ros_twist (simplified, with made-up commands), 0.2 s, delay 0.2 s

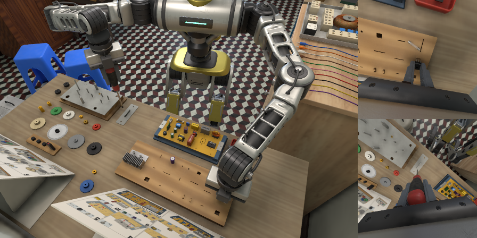R 328 -249 187, 0 0 -100, -61 79 0, 29. L 588 185 22, 0 0 -100, 21 98 0, 15. Base. Camera 838 124 673, -61 -17 -77, -24 97 -2

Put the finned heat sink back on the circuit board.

right_twist: {linear: {x: 0.000, y: 0.000, z: 0.000}, angular: {x: 0.00, y: 0.00, z: 0.00}}
right_gripper: {position: 0.000}
left_twist: {linear: {x: 0.000, y: 0.000, z: 0.007}, angular: {x: 0.00, y: 0.00, z: 0.00}}
left_gripper: {position: 0.000}
cmd_vel: {linear: {x: 0.000, y: 0.000}, angular: {z: 0.00}}
